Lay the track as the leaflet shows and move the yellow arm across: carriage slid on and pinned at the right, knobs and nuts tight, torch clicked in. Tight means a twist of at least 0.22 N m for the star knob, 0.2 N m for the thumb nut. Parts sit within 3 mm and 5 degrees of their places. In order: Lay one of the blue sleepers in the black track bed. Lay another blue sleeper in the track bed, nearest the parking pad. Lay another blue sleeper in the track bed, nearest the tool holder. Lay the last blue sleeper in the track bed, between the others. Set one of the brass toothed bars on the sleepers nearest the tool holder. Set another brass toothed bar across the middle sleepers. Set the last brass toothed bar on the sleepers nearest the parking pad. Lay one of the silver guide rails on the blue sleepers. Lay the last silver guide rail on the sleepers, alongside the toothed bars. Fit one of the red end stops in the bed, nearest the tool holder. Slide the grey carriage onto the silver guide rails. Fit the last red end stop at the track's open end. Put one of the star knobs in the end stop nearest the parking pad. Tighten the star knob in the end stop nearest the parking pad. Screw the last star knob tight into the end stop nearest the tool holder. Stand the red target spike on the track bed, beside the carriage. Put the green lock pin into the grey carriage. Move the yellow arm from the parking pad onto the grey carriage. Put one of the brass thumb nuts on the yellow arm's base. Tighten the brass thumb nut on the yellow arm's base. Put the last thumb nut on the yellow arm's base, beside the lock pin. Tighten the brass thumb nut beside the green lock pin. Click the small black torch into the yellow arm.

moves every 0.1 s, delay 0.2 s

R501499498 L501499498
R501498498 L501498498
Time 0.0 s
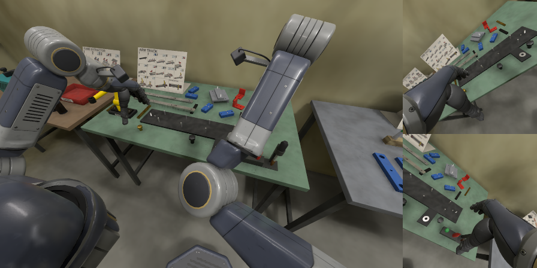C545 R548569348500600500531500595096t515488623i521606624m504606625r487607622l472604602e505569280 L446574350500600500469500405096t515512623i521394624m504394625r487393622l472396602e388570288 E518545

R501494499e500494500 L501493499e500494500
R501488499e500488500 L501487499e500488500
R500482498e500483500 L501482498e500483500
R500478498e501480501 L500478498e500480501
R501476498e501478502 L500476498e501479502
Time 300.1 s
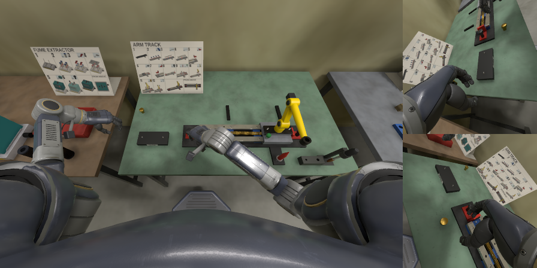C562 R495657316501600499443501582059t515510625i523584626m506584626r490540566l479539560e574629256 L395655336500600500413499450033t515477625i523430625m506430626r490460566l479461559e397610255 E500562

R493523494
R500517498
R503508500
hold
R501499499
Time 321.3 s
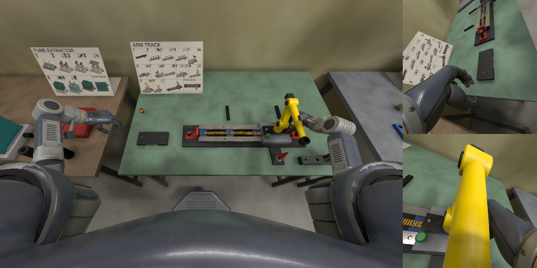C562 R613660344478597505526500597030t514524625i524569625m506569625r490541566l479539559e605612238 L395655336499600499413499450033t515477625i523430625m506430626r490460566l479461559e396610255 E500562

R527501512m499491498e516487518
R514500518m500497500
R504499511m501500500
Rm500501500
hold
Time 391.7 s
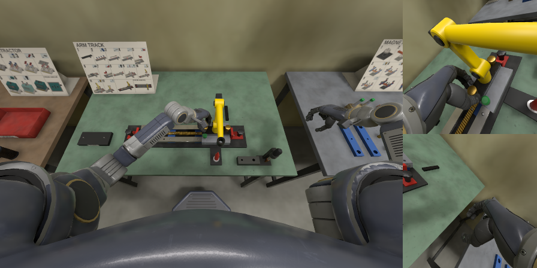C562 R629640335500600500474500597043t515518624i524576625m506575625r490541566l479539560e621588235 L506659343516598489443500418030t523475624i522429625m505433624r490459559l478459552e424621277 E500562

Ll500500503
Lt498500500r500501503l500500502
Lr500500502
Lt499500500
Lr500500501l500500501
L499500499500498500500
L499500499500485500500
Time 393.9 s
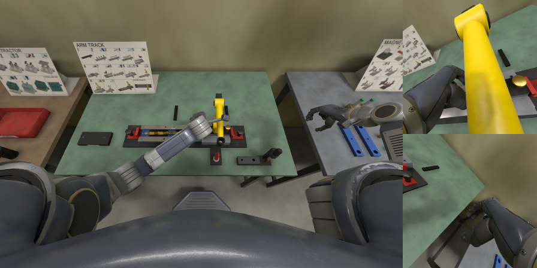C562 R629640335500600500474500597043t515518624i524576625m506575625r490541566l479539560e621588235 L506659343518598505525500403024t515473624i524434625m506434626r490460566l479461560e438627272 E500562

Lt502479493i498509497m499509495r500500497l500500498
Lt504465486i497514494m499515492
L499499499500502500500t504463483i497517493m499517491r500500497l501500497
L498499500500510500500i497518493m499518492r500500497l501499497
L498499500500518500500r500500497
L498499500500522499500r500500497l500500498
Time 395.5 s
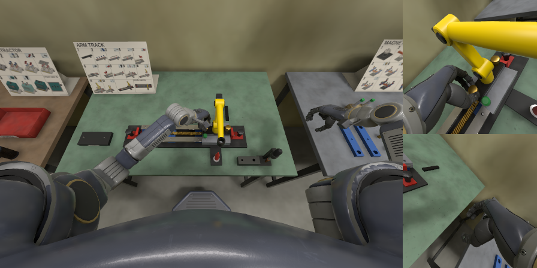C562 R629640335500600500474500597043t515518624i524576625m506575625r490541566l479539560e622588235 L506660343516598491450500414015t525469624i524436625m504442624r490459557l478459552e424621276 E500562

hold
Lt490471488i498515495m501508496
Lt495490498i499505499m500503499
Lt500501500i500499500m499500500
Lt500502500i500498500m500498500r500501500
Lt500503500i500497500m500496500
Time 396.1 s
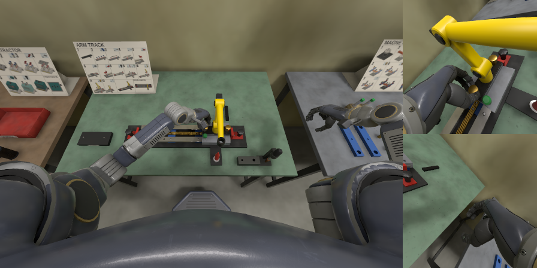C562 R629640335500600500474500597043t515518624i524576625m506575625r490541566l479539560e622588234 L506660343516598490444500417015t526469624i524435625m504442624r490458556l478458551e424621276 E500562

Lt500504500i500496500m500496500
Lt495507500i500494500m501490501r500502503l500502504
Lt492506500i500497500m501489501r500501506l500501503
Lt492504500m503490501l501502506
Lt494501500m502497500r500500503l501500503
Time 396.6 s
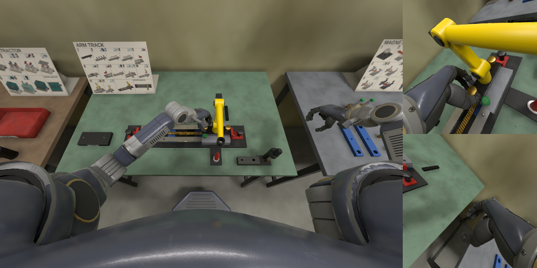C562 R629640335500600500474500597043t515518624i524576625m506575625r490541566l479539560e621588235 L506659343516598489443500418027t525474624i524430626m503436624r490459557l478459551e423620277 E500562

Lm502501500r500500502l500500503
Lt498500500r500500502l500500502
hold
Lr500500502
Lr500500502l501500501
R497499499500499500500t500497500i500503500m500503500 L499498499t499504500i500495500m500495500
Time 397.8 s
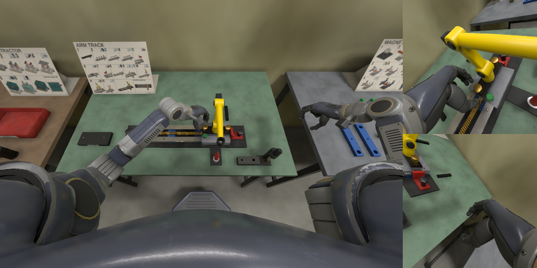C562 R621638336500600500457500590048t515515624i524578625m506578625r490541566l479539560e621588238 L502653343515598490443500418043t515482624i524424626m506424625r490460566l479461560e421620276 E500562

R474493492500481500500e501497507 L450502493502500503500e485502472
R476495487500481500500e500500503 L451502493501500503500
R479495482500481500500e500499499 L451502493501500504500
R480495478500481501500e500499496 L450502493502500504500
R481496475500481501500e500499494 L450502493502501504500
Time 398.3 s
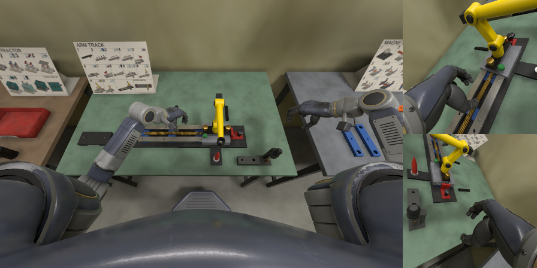C562 R605635332500600500425500566048t515515624i524579625m506578625r490541566l479539560e623587241 L473653340510599494443501418043t515482624i524424626m506424625r490460566l478461560e413622260 E500562

R482496474500481500500 L450502493502501503500
R482495474500481500500 L451502493501500503500
R482496473499481500500 L453502493501500503500
R482496473499481500500 L457502495502500503500
R483497474500481500500e501497496 L465501496501500503500
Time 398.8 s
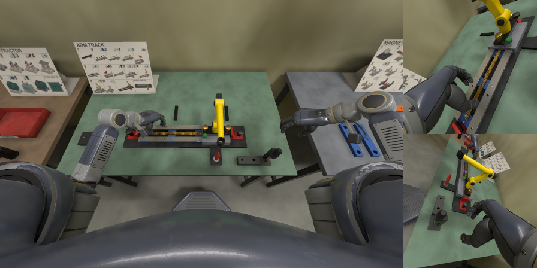C562 R596633320500600501408500538048t515515624i524579625m506578625r490541566l479539560e622587237 L449654337504600498443501418043t515482624i524424626m506424625r490460566l478461560e407620246 E500562

R484500475500482500500e501497496 L480500497
R485505477499483500500e500500497 L493500498
R490513485499490501500e497505498
R497518494500497501500
R500513498500499500500
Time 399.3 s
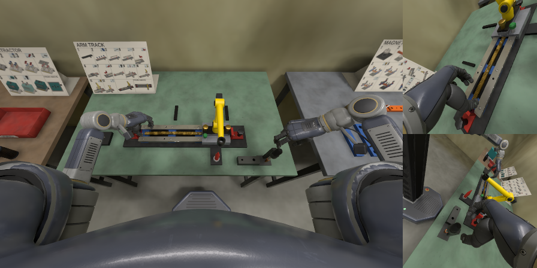C562 R586634306500600500400500502048t515515624i524579625m506578625r490541566l479539560e623586235 L434654335500600499442500418043t515482624i524424626m506424625r490460566l478461560e404618242 E500562

R500505499 L501500499501500500500
L500499499
hold
hold
hold
hold
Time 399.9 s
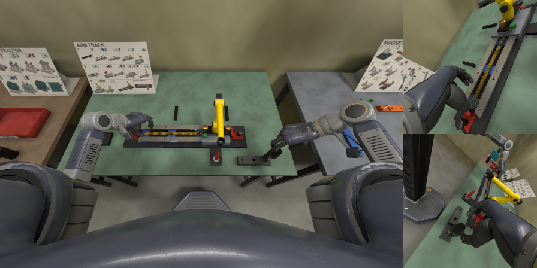C562 R586639305500600500400500500048t515515624i524579625m506578625r490541566l479539560e621589234 L434655336500600500442500418043t515482624i524424626m506424625r490460566l478461560e404618241 E500562

L500500499
hold
L501500499
hold
L500500499
hold
R500501499
R500507499
R500513499
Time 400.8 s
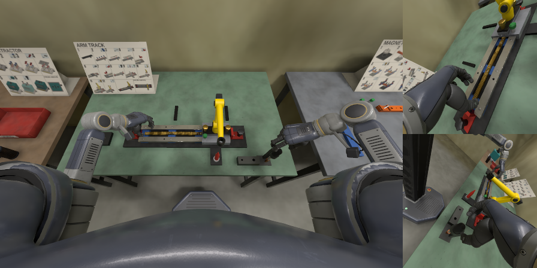C562 R586639306500600500400500500048t515515624i524579625m506578625r490541566l479539560e621589234 L434655336500600500442500418043t515482624i524424626m506424625r490460566l478461560e405618241 E500562

R500516499
R500517499
R499517499
R499515498
R500509498e500501500
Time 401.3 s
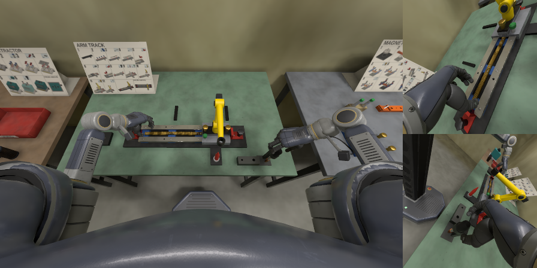C562 R586647306500600500400500500048t515515624i524579625m506578625r490541566l479539560e619592234 L434655336500600500442500418043t515482624i524424626m506424625r490460566l478461560e405618241 E500562

R500502499
hold
hold
Rt500506500i500495500m500496500
hold
Rm500496500
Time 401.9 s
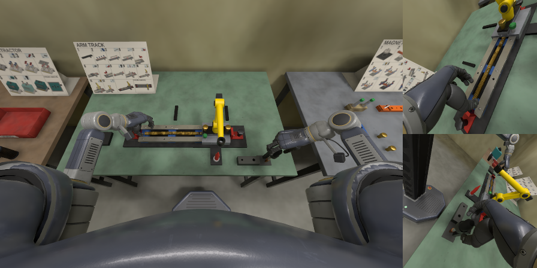C562 R586650305500600500400500500048t515515624i524578625m506578625r490541566l479539560e619593234 L434654336500600500442500418043t515482624i524424626m506424625r490460566l478461560e405618241 E500562

Rt500504500i500496500m500496500
Rt500504500i500496500m500496500
Ri500496500m500496500
Rt500504500i500496500m500496500
Rt500504500i500496500m500496500
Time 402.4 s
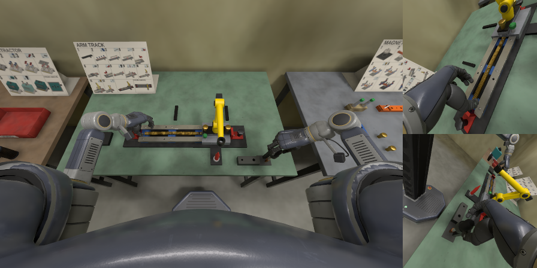C562 R586650305500600500400500500035t515522624i524572625m506572625r490541566l479539560e619593234 L434654336500600500442500418043t515482624i524424626m506424625r490460566l478461560e405618241 E500562

Rt500504500i500496500m500496500
Rt500504500i500496500m500496500
Rt500499500i500496500m500496500
Ri499500500m500496500
Rt500505499i499498500m500499500
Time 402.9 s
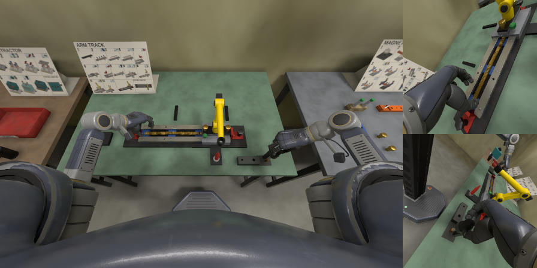C562 R586650305500600500400500500024t515527624i524566625m506566625r490541566l479539560e619593234 L434654336500600500442500418043t515482624i524424626m506424625r490460566l478461560e405618241 E500562

Rt501516496i499495498m500496498r500500498l500500498
Rt502525492i499490497m499492496r500500497
Rt502519495i499491498m499493497l501500497
Ri499490497m500492497r500500497
Rm500492497r500500497l501501497
R499497499t501518495
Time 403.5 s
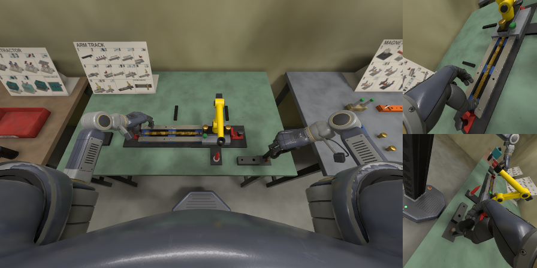C562 R586650305500600500400500500020t515529624i524565625m506565625r490540563l479539558e619593234 L434654336500600500442500418043t515482624i524424626m506424625r490460566l478461560e405618241 E500562

R499493499t502519494i498490497r500500497l500500498
R500487499m500492497l500500498
R500481499t502520494m500491497r500501497l500500498
R500478499t502521493i498489497l500501498
R499479499t503524492i498487496m499489496r500501498l500501498
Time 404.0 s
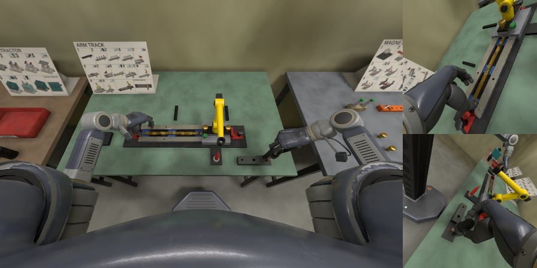C562 R586647305500600500400500500020t515529624i524565625m506564625r490540559l479540554e619592234 L434655336500600500442500418043t515482624i524424626m506424625r490460566l478461560e405618241 E500562

R499485499t503524491r500501498
R499493499l500501499
Rr499501499
R500499499
hold
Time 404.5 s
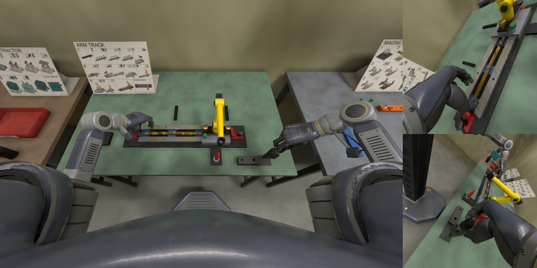C562 R586639306500600500400500500020t516530624i524565625m505564625r490542556l478541551e621589234 L434654336500600500442500418043t515482624i524424626m506424625r490460566l478461560e405618241 E500562

Rt502523492r500497501
hold
hold
Rm500489495r500498502
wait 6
R500496499500501501500
R501493499499501501500
R501492499499500501500e504493503
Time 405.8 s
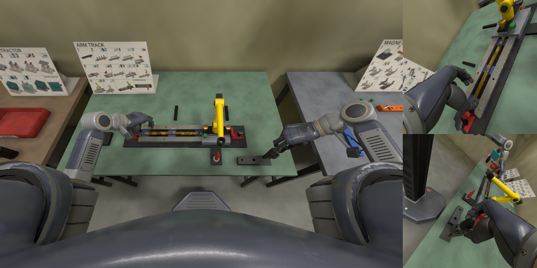C562 R586638306500600500400500500020t516530624i524565625m505564625r490538559l478542551e621589234 L434654336500600500442500418043t515482624i524424626m506424625r490460566l478461560e405618241 E500562

R500489499
R500481499
R500473499
R500469499
R497467499e506484505
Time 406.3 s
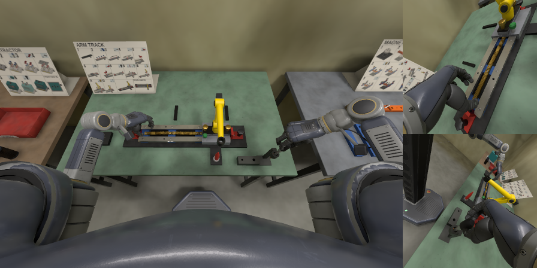C562 R586632306498600499400498501020t516530624i524565625m505564625r490538559l478542551e622586234 L434654336500600500442500418043t515482624i524424626m506424625r490460566l478461560e404618241 E500562

R488467499e506484507
R477468500e505487510
R464471501e505489515
R455473501e505488520
R452473500
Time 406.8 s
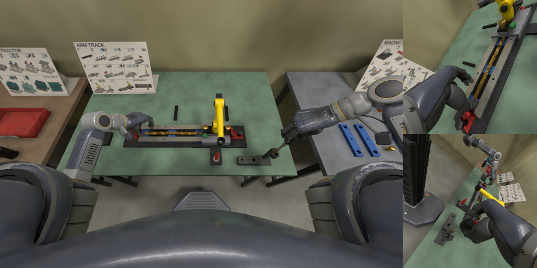C562 R581615306498600499400498501020t516530624i524565625m505564625r490538559l478542551e625579237 L434655336500600500442500418043t515482624i524424626m506424625r490460566l478461560e404618241 E500562

R452473500
R452474501e502484534
R452474501e499480539
R452474500e496479541
R452473500e492477544
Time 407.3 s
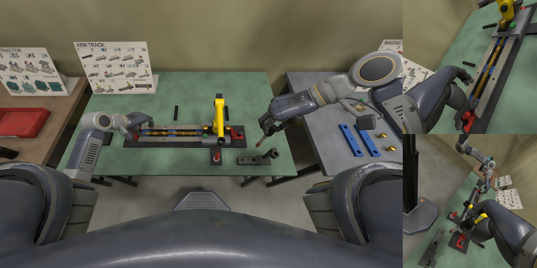C562 R556600307499600499400499501020t516530624i524565625m505564625r490538559l478542551e627571253 L434655336500600500442500418043t515482624i524424626m506424625r490460566l478461560e405618241 E500562

R453473501e487475546
R454475501e484474544
R460483500e483478536
R469492500e485486527 L500500499
R484503499e491497514
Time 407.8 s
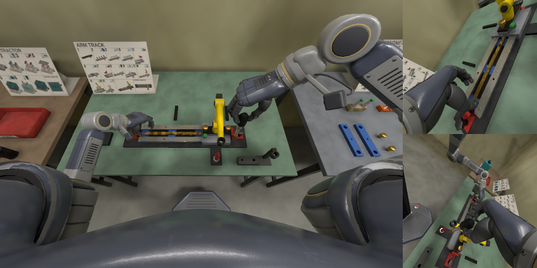C562 R530587308499600498400499501020t516530624i524565625m505564625r490538559l478542551e622558277 L434655335500600500442500418043t515482624i524424626m506424625r490460566l478461560e405618241 E500562

R496511499e500506502
R501509498e501507499
R502503498e501504499
R501500499e501500499
hold
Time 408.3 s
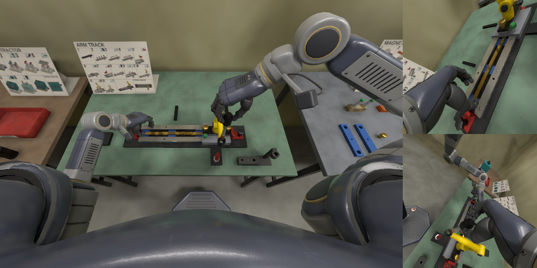C562 R521588308498600498400499501020t516530624i524565625m505564625r490538559l478542551e618555284 L434655335500600500442500418043t515482624i524424626m506424625r490460566l478461560e405618241 E500562

hold
hold
hold
hold
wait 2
R501499499
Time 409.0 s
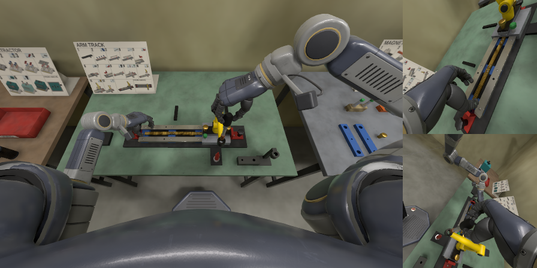C562 R521588308498600499400498501020t516530624i524565625m505564625r490538559l478542551e618555284 L434655335500600500442500418043t515482624i524424626m506424625r490460566l478461560e405618241 E500562

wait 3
R500502499
R500506499
R499510499
R500514498
R500521498
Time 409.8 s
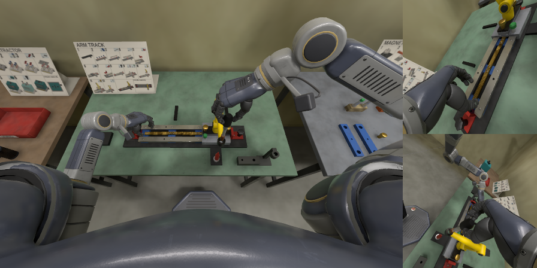C562 R522590308498600499400498501020t516530624i524565625m505564625r490538559l478542551e618556284 L434655335500600500442500418043t515482624i524424626m506424625r490460566l478461560e405618241 E500562

R500527498e501511497
R500529499
R501529499500500500500
R500526498
R500522498
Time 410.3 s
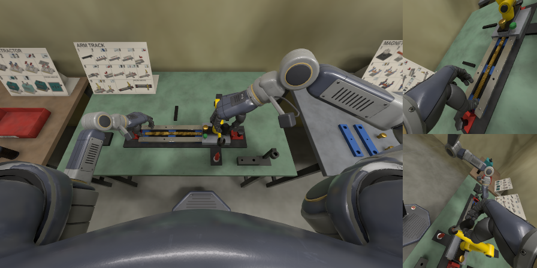C562 R521604308498600498400498501020t516530624i524565625m505564625r490538559l478542551e619563282 L434655336500600500442500418043t515482624i524424626m506424625r490460566l478461560e405618241 E500562

R500517498e499507499
R500512499e499504500
R500506499e501503499
Re500500500
hold
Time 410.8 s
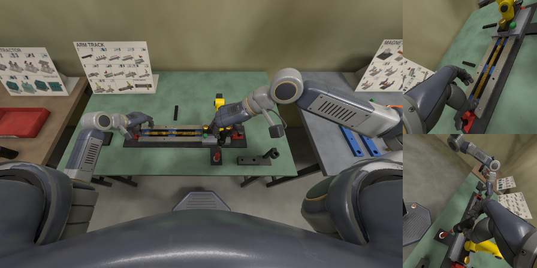C562 R521614308499600498400499501019t516530624i524565625m505564625r490538559l478542551e619568281 L434655335500600500442500418043t515482624i524424626m506424625r490460566l478461560e405618241 E500562

hold
R501504499
R501509499
R500511499
R500510499
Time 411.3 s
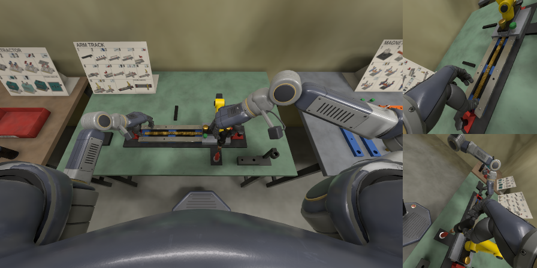C562 R521616308499600498400499501019t516530624i524565625m505564625r490538559l478542551e619569281 L434655335500600500442500418043t515482624i524424626m506424625r490460566l478461560e405618241 E500562

R500508499
R500507499
R500507498
R501509498
R501509500
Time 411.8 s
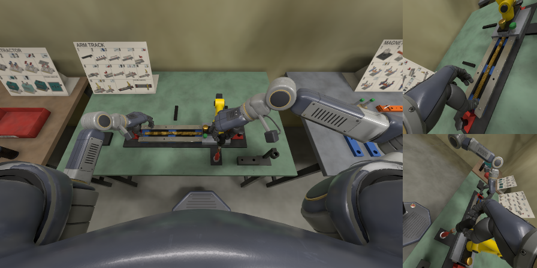C562 R521620308498600498400498501019t516530624i524565625m505563624r490538559l478542551e619572280 L434655336500600500442500418043t515482624i524424626m506424625r490460566l478461560e405618241 E500562

hold
hold
R501507501
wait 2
R501503501
R501499501
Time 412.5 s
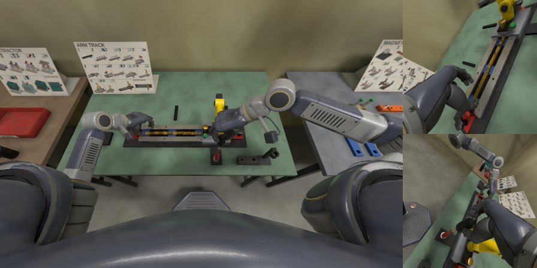C562 R521621308498600498400498501019t516530624i524564625m505563624r490538559l478542551e619572281 L434655336500600500442500418043t515482624i524424626m506424625r490460566l478461560e405618242 E500562

R501497501
R502496499
R502496499
R501496499
Re501495501
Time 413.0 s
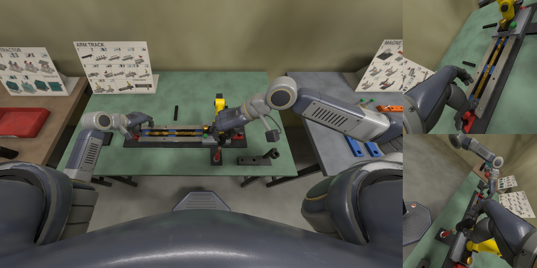C562 R522619308499600498400499501020t516530624i524565625m505564625r490538559l478542551e619572280 L434655335500600500442500418043t515482624i524424626m506424625r490460566l478461560e405618241 E500562

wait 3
Rt501512497i499493498m500494498
Rt501500500i500499500m500499500
Rt500499500i500502500m500501500
Rt500498500i500503500m500503500
Rt500497500i500504500m500504500
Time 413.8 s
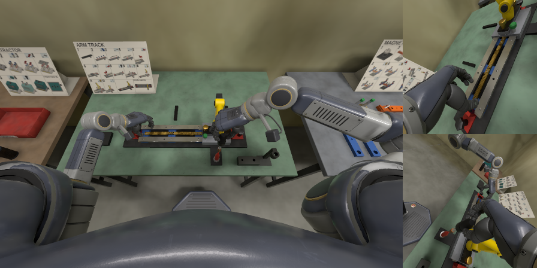C562 R522619308498600498400499501020t516529624i524565625m505564625r490538559l478542551e619571280 L434655335500600500442500418043t515482624i524424626m506424625r490460566l478461560e405618241 E500562

Rt500492500i500507500m500508500r500500502l500499501
Rt499484500i500514500m500516500l500500503
Rt499482500i499517500m501518500r500501505l500499504
Rl501497504
Rl501498504
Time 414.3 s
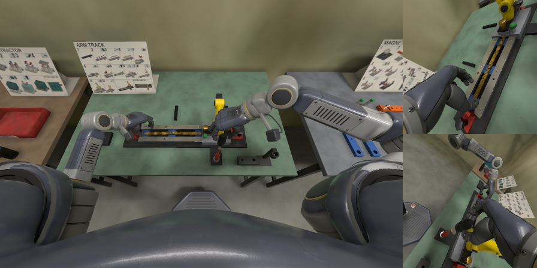C562 R522619308498600498400498501039t516520624i524574626m505573625r490538560l478541552e619570280 L434655336500600500442500418043t515482624i524424626m506424625r490460566l478461560e405618241 E500562

Rl501499504
Rr500501501
R500493499r500501501
R500483499r500501501l500500501
R509476497r500501501
